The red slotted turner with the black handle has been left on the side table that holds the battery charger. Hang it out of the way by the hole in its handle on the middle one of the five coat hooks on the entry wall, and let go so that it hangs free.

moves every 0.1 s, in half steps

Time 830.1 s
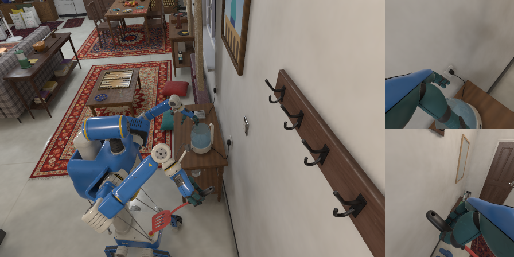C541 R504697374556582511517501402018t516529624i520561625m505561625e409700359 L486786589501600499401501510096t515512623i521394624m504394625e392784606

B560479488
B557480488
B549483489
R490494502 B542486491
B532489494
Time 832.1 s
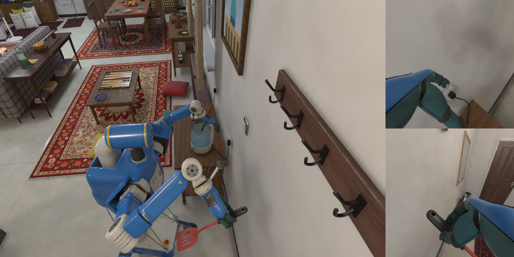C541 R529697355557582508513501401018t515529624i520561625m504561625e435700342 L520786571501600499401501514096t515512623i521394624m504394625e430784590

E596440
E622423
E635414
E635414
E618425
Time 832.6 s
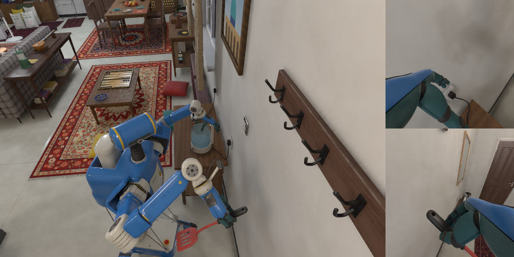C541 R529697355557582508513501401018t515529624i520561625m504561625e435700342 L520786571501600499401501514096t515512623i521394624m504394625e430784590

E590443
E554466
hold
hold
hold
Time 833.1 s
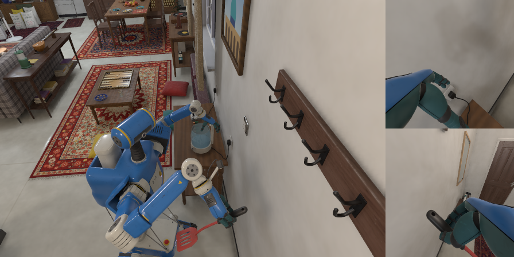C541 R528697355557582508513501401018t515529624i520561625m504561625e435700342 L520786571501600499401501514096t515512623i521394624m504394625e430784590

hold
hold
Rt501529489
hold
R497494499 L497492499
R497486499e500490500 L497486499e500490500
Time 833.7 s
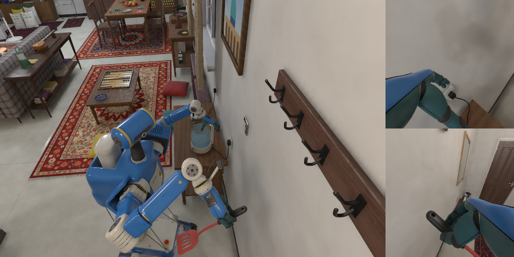C541 R529696355557582508513501401018t514529624i520561625m504562625e435700342 L520786571501600499401501514096t515512623i521394624m504394625e430784590

R497478499e500480500 L497480499e500480500
R496472498e500474500 L497474499e500474500
R494468499e500470500 L497468499e500468500
R496460498e500462500 L499458498e502462499
R497454499e501456502 L497452499e502456499
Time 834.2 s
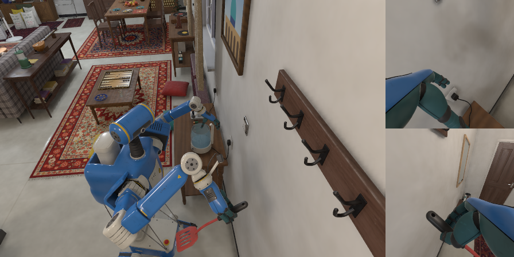C541 R528688355557582508513501401018t514529624i520561625m504562625e435693342 L520778571501600499401501514096t515512623i521394624m504394625e430777590

R497448499e504454502 L497448499e503454501
R497442499e505454504 L497444499e504450502
R497446499e502454503 L497448499e504452502
R497456499e500458500 L497456499e500458500
R497456499t504529489i500483494e500458500 L497456499e502458499
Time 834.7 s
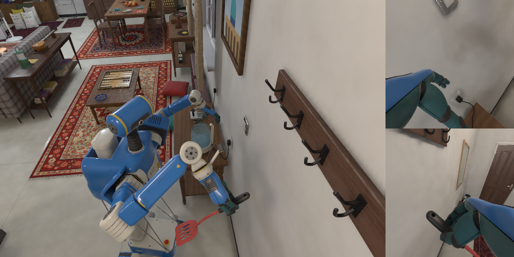C541 R529675355557582508513501401018t514529624i520561625m504562625e436681343 L520765571501600499401501514096t515512623i521394624m504394625e430765590

R496454498e500458500 L499454498e503456501
R494458499e500458500 L497456499e500458500
R494458499e500458500 L497456499e500458500
R497454499e501456502 L497454499e500456500
R497454499e503458501 L497454499e500458500
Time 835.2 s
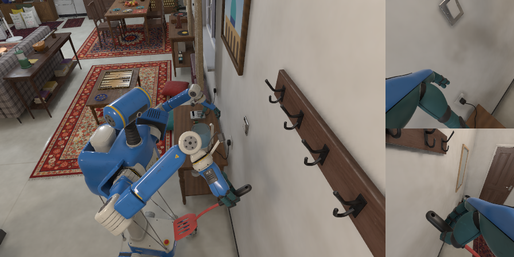C541 R529664355557582508513501401018t514529624i521561625m504562625e436670343 L520754571501600499401501514096t515512623i521394624m504394625e430754590

R497452499e503456501 L497452499e503456501
R496454498e500456500 L497454499e502458499
R496454498e500456500 L497454499e500456500
R496454498e500456500 L497454499e500456500
R496456501e500456500 L497456499e500456500
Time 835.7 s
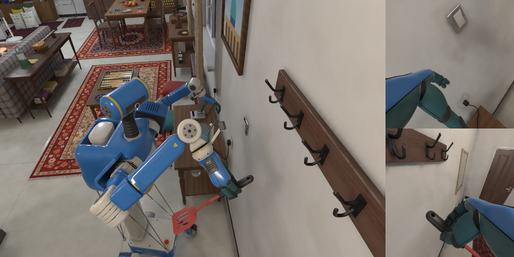C541 R529653355557582508513501401018t514529624i521561625m504562625e436658343 L520742571501600499401501514096t515512623i521394624m504394625e430743590

R496454501e501456502 L497452499e500456500
R497454499e501456502 L497454499e501456502
R497454499e503458501 L497454499e503456501
R496456498e502460499 L497458499e500458500
R496456498e500458500 L497456499e500458500
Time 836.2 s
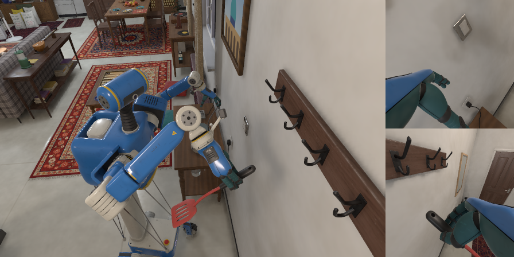C541 R529642355557582508513501401018t514529624i521561625m504562625e436647343 L520731571501600499401501514096t515512623i521394624m504394625e430731590

R496456498e500458500 L496456498e500458500
R496454501e501458502 L496454498e503458501
R496456501e501458502 L497454499e503458501
R497458499e500460500 L497456499e502460499
R496456498e502458499 L497456499e500458500
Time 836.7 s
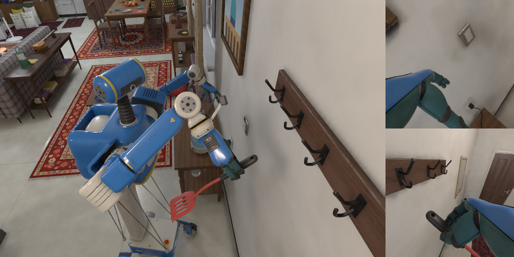C541 R529631355557582508513501401018t514529624i521561625m504562625e436636343 L520720571501600499401501514096t515512623i521394624m504394625e430720590

R496454498t505529489e500456500 L499454498e500456500
R496452498e500454500 L497452499e500454500
R496452498e501454502 L497452499e500454500
R494454499e501456502 L497454499e500456500
R496456501e500458500 L497456499e500458500
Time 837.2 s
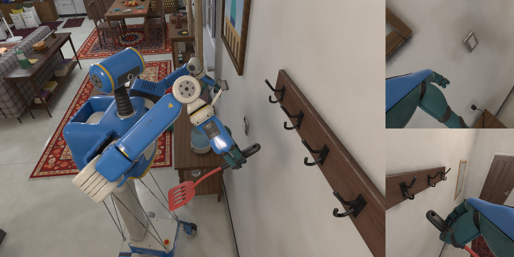C541 R528619355557582508513501401018t515529624i521562625m504562625e436625343 L520709571501600499401501514096t515512623i521394624m504394625e430709590

R497454499e503458501 L496454498e500458500
R497454499e503458501 L496454498e500458500
R496454498e501456502 L497454499e500456500
R496456498e500458500 L497456499e500458500
R494456499e500458500 L497456499e500458500
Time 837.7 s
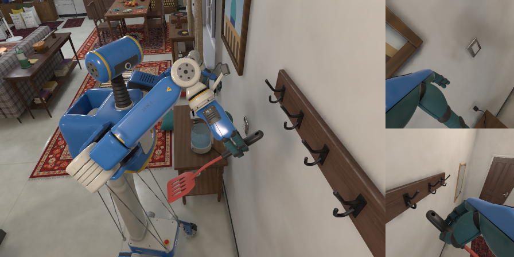C541 R529608355557582508513501401018t515529624i521562625m504562625e436613343 L520698571501600499401501514096t515512623i521394624m504394625e430698590

R496458501e500458500 L497458499e500460500
R497462499e499460498 L497462499e499462498
R496470498e498466497 L496470498e496468498
R496478498e499476498 L496478498e497476499
R496486498e500486500 L497486499e500486500
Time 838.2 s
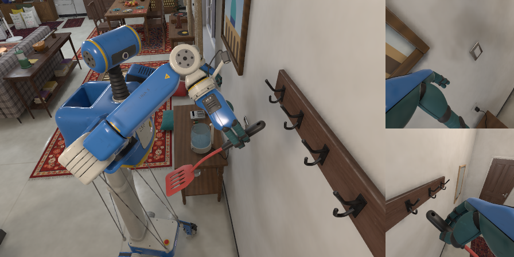C541 R529601355557582508513501401018t515529624i521562625m504562625e435604342 L520691571501600499401501514096t515512623i521394624m504394625e430689590

L497490499
hold
hold
hold
hold
R499494496
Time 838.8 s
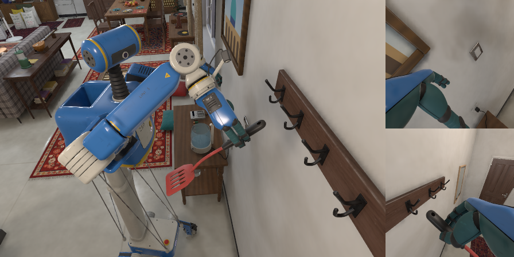C541 R529601355557582508513501401018t515529624i521562625m504562625e435604342 L520690571501600499401501514096t515512623i521394624m504394625e430688590

R506492491
R511492488
R513492487499502498500
R516490485
R518490483
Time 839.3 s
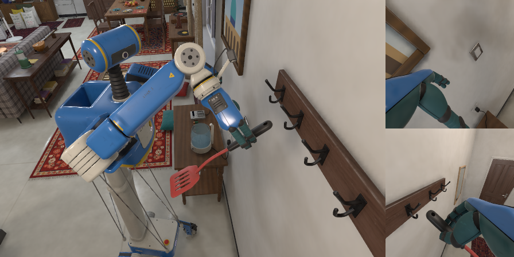C541 R533599352557582507512501401018t515529624i521562625m504562625e437603343 L520690571501600499401501514096t515512623i521394624m504394625e430688590

R521490484
R521490484501502497500
R520492482
R520494482501502497500
R521494484499502498500
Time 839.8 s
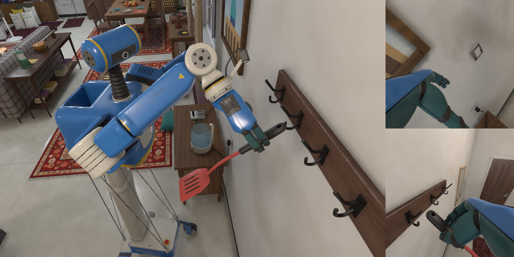C541 R539598348558581507511501401018t515529624i521562625m504562625e441602345 L520690571501600499401501514096t515512623i521394624m504394625e430688590

R519494485499502498500
R517496486499502498500
R515498490501502497500
R512498492501502497500
R508500495
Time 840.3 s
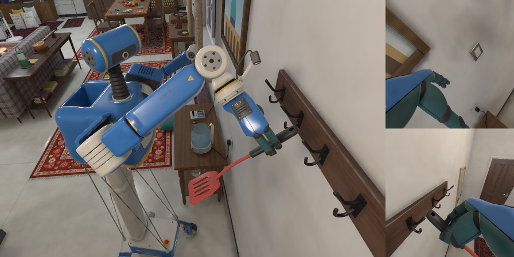C541 R545598345560580506509501400018t515529624i521562625m504562625e445602346 L520690571501600499401501514096t515512623i521394624m504394625e430688590

R507502496499502498500
R505502497
R503502498
R502502499
R502502499499502498500
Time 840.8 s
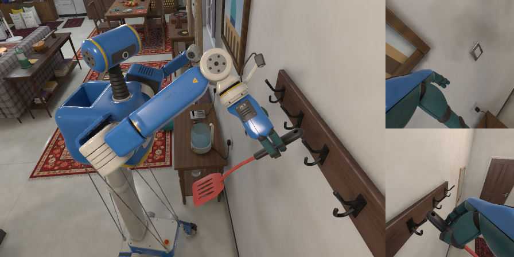C541 R547599345560580505508500400018t515529624i521562625m504562625e446603347 L520690571501600499401501514096t515512623i521394624m504394625e430688590

hold
hold
R496498498
hold
Rt503528489
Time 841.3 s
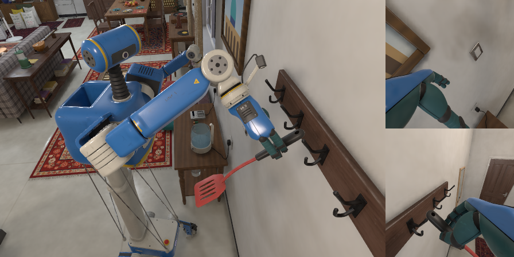C541 R548600345561579504508499400018t515529624i521562625m504562625e446603346 L520690571501600499401501514096t515512623i521394624m504394625e430688590

hold
hold
R493496497
R492494496
R494494494
hold
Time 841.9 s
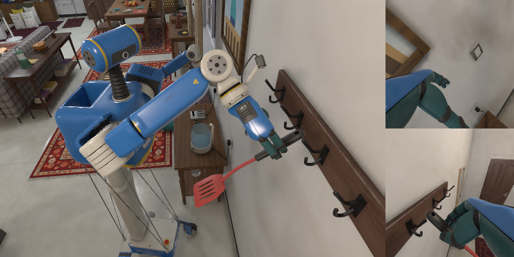C541 R547599344561579504508499400018t515529624i521562625m504562625e446603346 L520690571501600499401501514096t515512623i521394624m504394625e430688590

hold
hold
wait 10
R497498499
R498502501
R501504502
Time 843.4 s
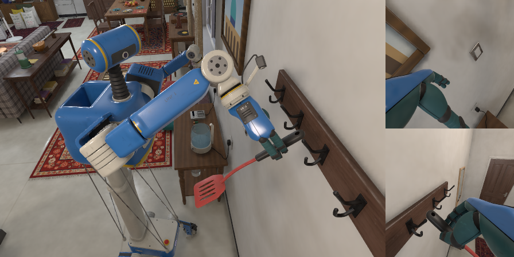C541 R547600344561579504508499400018t515529624i521562625m504562625e446603346 L520690571501600499401501514096t515512623i521394624m504394625e430688590

R503506501
R504508499
R504508502
R503506501
R501502502
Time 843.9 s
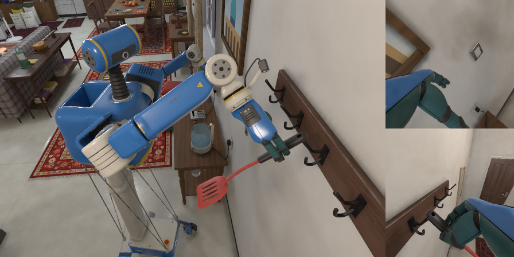C541 R550602345561579504508499400018t515529624i521562625m504562625e447603346 L520690571501600499401501514096t515512623i521394624m504394625e430688590

hold
hold
hold
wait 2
R496498498
R498500497e497496502
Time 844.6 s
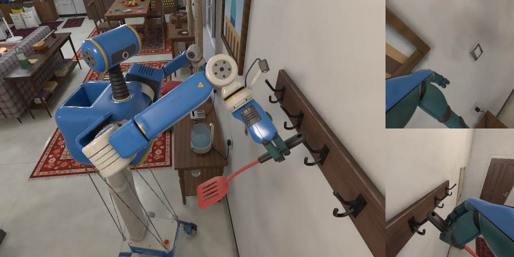C541 R550602345561579504508499400018t515529624i521562625m504562625e448604346 L520690571501600499401501514096t515512623i521394624m504394625e430688590

R498502497
R499500498
R499502498
hold
R499502498
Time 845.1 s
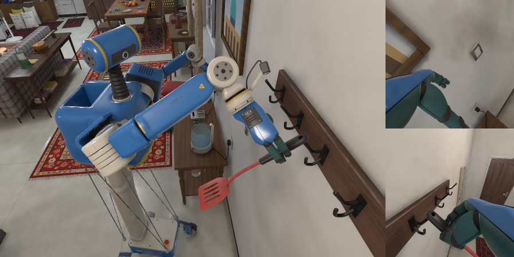C541 R550603345561579504508499400018t515529624i521562625m504562625e447603347 L520690571501600499401501514096t515512623i521394624m504394625e430688590

R499502498
R500502500t502528490i499482493
hold
R499500498
R499500498
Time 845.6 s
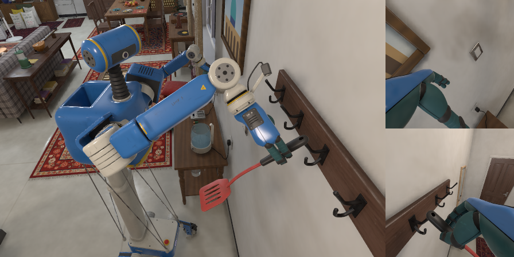C541 R551605345561579504508499400018t515529624i520562625m504562625e448603347 L520690571501600499401501514096t515512623i521394624m504394625e430688590

R499502498
R499502498
hold
R499500498
hold
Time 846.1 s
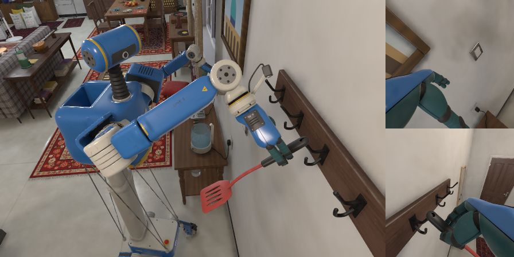C541 R552606345561579504508499400018t514529624i520561625m504562625e448604346 L520690571501600499401501514096t515512623i521394624m504394625e430688590

hold
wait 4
R497498499
R500502500
R502504499
R502504499
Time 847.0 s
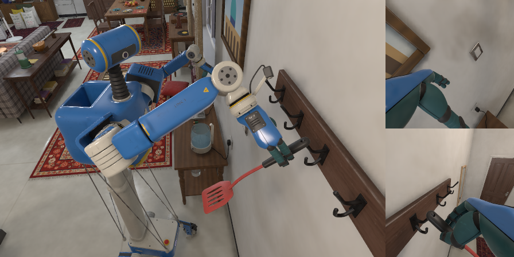C541 R553606345561579504508499400018t514529624i520561625m504562625e449604347 L520690571501600499401501514096t515512623i521394624m504394625e430688590

R500502500
R500504500
R502504499502500499500
R502506499501500497500
R502506499501500494500
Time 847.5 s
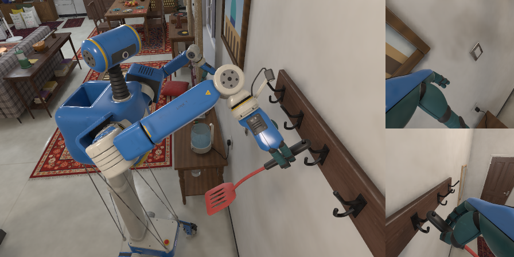C541 R554608345562578505508500400018t514529624i520561625m504562625e449605346 L520690571501600499401501514096t515512623i521394624m504394625e430688590

R500506500501500494500
R500506500501500494500
R502506499500500493500
R504506499500498493500
R503506501501500494500
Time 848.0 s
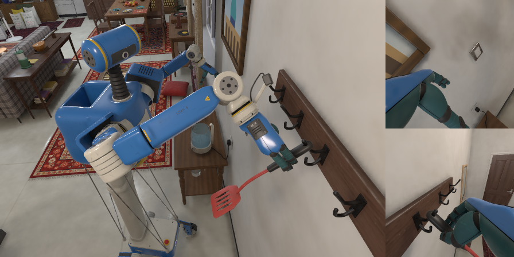C541 R556610345566575505508500400018t514529624i520562625m504562625e448606345 L520690571501600499401501514096t515512623i521394624m504394625e430688590

R503506501501500494500
R503506501500500493500
R502504499500500493500
R503504501501500494500
R503508501501500494500
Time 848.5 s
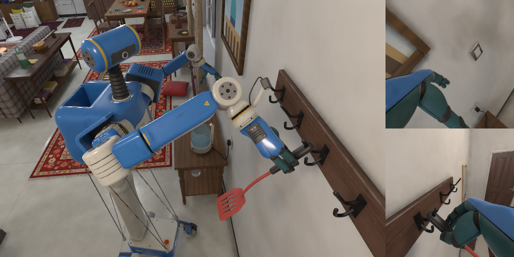C541 R557612345571571506508500400018t514529624i520561625m504562625e447608343 L520690571501600499401501514096t515512623i521394624m504394625e430688590

R497498499500500500500
hold
hold
hold
hold
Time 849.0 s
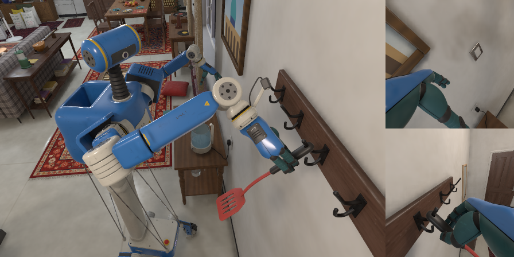C541 R557612345571571506508500400018t514529624i520561625m504562625e447608343 L520690571501600499401501514096t515512623i521394624m504394625e430688590

hold
hold
R497498499499500498500
R500500500
Rt504528489i500482493
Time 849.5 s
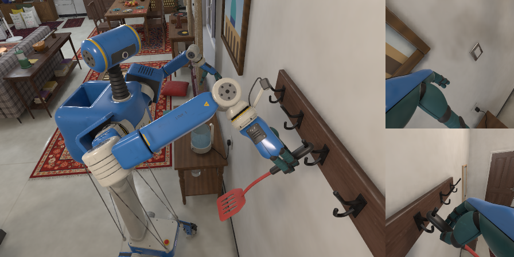C541 R558612345571570505508500400018t514529624i520561625m504562625e447608343 L520690571501600499401501514096t515512623i521394624m504394625e430688590

R503502501502500499500
R504504499501500497500
R500498500500500500500
R500498500500500500500
hold
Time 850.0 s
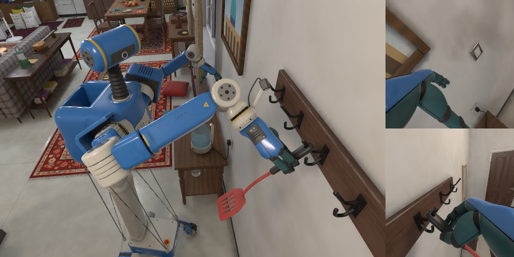C541 R558613345572569505507500400018t515529624i521561625m504562625e447608343 L520690571501600499401501514096t515512623i521394624m504394625e430688590

hold
hold
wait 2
R500498500499498498500
hold
hold
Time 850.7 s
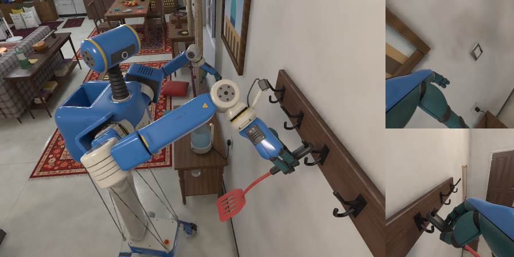C541 R557612345573569506508500400018t515529624i521561625m504562625e447609342 L520690571501600499401501514096t515512623i521394624m504394625e430688590

hold
hold
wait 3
R500496500499500503500
R498494501500500507500
R497492502500500512500
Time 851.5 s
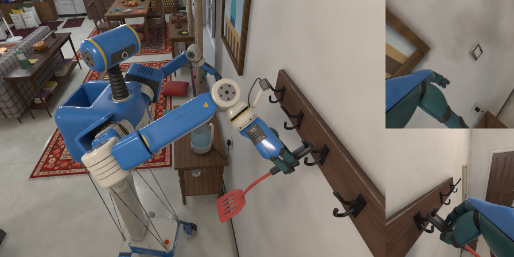C541 R557612345571570506508500400018t515529624i521561625m504562625e447608343 L520690571501600499401501514096t515512623i521394624m504394625e430688590

R496492501500500514500
R496494501498500511500
R496496501499500506500
R498500501
hold
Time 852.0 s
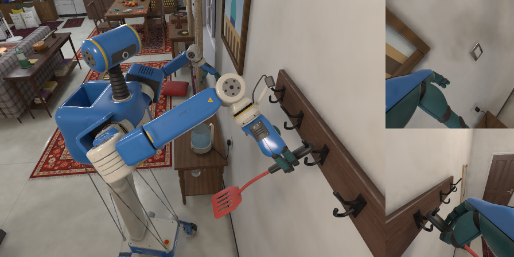C541 R557612345565575505508500400018t515529624i521562625m504562625e449607345 L520690571501600499401501514096t515512623i521394624m504394625e430688590

R500502500
R500502500
R502502499501500497500t505528489
R502502499499500496500
R500500500499500496500
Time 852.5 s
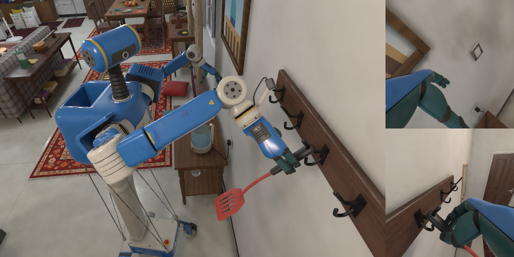C541 R558614345567574505508500400018t515529624i521561625m504562625e450608344 L520690571501600499401501514096t515512623i521394624m504394625e430688590

R500500500499500496500
hold
hold
R499498498
hold
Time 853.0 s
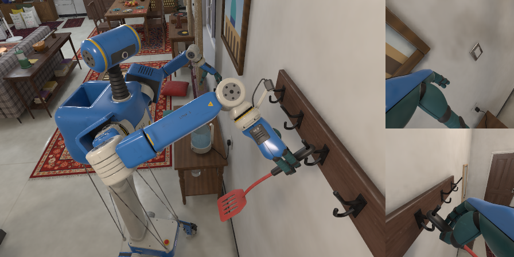C541 R559614345568573505508500400018t515529624i521561625m504562625e449608344 L520690571501600499401501514096t515512623i521394624m504394625e430688590

hold
hold
hold
hold
R498500501
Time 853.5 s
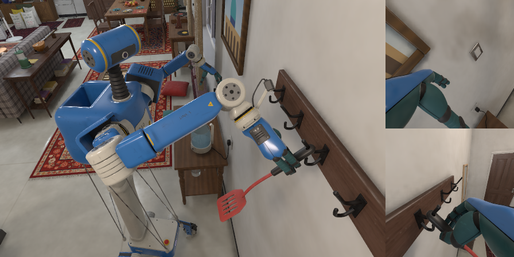C541 R559614345568573505508500400018t515529624i521561625m504562625e449608344 L520690571501600499401501514096t515512623i521394624m504394625e430688590

R500502500502500499500
R500502500
R500502500501500497500
R500504500499500496500
R500504500500500493500
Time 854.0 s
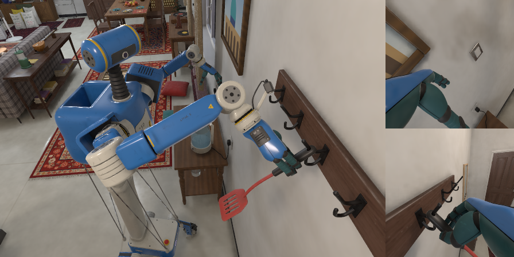C541 R560615346570571506508500400018t516529624i521562625m504562625e449609343 L520690571501600499401501514096t515512623i521394624m504394625e430688590

R500504500502500492500
R499502498502500492500
R497500499500500493500
R496500498500500493500
hold
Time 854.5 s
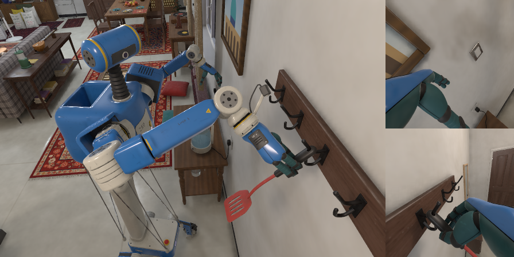C541 R560616346575566506508500400018t516529624i521562625m504562625e447610341 L520690571501600499401501514096t515512623i521394624m504394625e430688590

hold
Rt503528490
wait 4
Rt501519494i499488496m500494497
Rt500505499i500497499m500498499
Rt500499500i500502500m500502500
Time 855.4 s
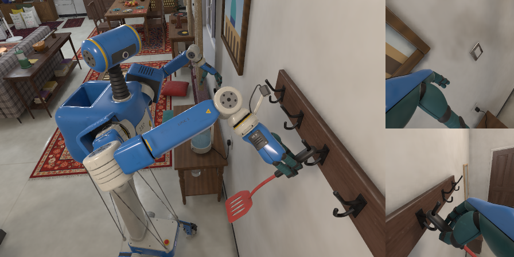C541 R560616346575566506508500400020t516528625i521562626m504562625e447610341 L520690571501600499401501514096t515512623i521394624m504394625e430688590

Rt500497500i500503500m500504500
Rt500494500i500506500m500507500
R494496499t500482499i500520499m500518499
Rt500482500i500521500m500519500
Ri500514500m500514500
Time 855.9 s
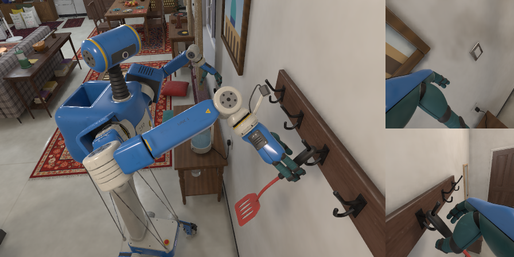C541 R560616346575566506508500400053t516513624i521581625m504579625e447610341 L520690571501600499401501514096t515512623i521394624m504394625e430688590

Rt499495500
hold
hold
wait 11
R492492498t500492500i500508500m500508500
R483486497t500481499i500517500m500520500
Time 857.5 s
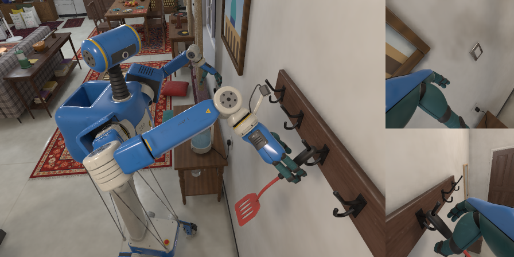C541 R560616346575566506508500400067t515506625i521587626m504587625e447610341 L520690571501600499401501514096t515512623i521394624m504394625e430688590

R475480495t500482499i500516500m500519500
R470478494i500510498
R460474490i500504499
R454474485
R449476481
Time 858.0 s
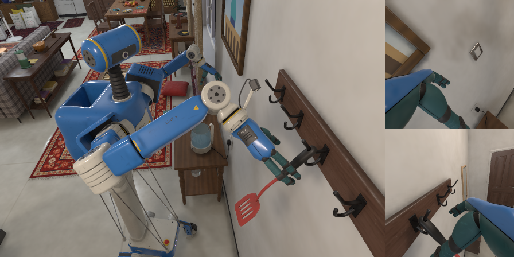C541 R553611344575566506508500400096t515489623i521603625m504606625e441611339 L520690571501600499401501514096t515512623i521394624m504394625e430688590

R444478477
R438482471
R434486469
R431488464
R430486460
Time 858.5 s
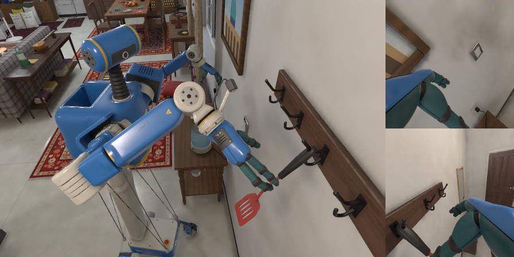C541 R537607337575566506508500400096t515488623i522604625m504606625e429615334 L520690571501600499401501514096t515512623i521394624m504394625e430688590

R433490456
R437494455
R444498458
R450500461
R458502468
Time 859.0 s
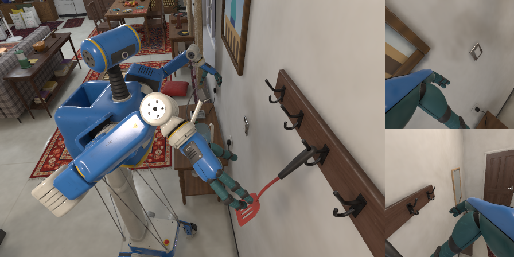C541 R522606326575566506508500400096t515488623i522604625m504606625e417621331 L520690571501600499401501514096t515512623i521394624m504394625e430688590

R469502478
R482500488
hold
hold
hold
